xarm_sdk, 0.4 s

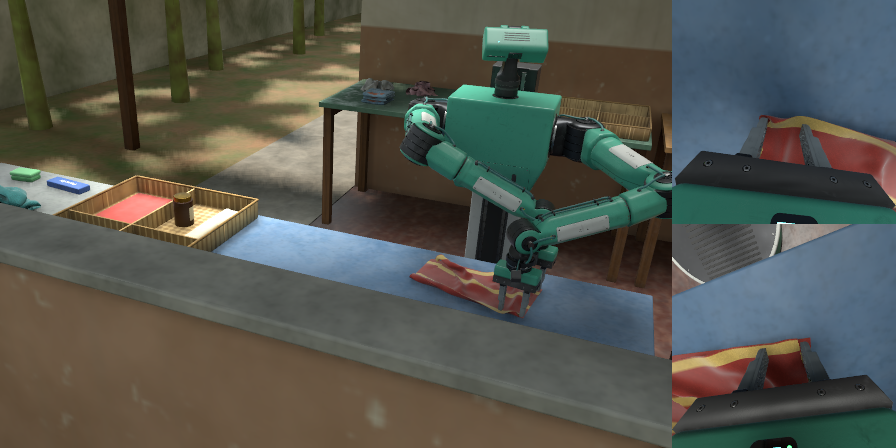R 437 190 16, -1 -2 -100, 13 99 -2, 45. L 590 170 15, -1 -1 -100, -13 -99 1, 45. Base. Camera 2111 305 903, -84 -35 -41, -40 92 2
right.set_servo_cartesian([436.7, 190.1, 16.2, -178.7, -0.1, 172.3])
right.set_gripper_position(351)
left.set_servo_cartesian([590.1, 169.7, 14.8, 179.5, 0.3, -7.3])
left.set_gripper_position(350)
base.move(0.0, 0.0, 0.0)

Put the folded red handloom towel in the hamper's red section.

right.set_servo_cartesian([436.6, 190.3, 11.8, -178.7, -0.1, 172.3])
left.set_servo_cartesian([589.5, 169.5, 11.7, 179.5, 0.4, -7.3])
left.set_gripper_position(351)
base.move(0.0, -0.1, 0.0)
